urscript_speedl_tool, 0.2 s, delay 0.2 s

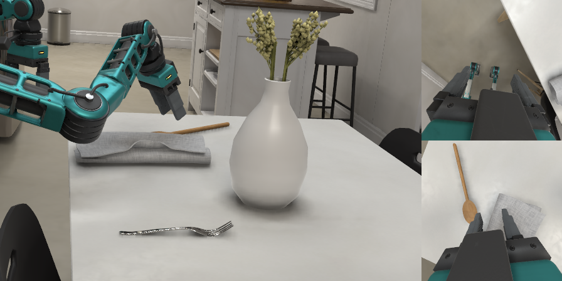R -57 391 1602, 39 86 34, 66 -1 -75, 45. L -423 402 1706, 0 100 0, 82 0 -57, 94. Camera 1232, 2 27 96, 100 -8 0

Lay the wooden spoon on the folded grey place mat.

speedl(in_tool([0.122, -0.119, 0.124, 0.08, -0.09, -0.11]), a=5) # right
rq_move(133) # right
speedl(in_tool([0.000, 0.000, 0.000, 0.00, 0.00, 0.00]), a=5) # left
rq_move(0) # left
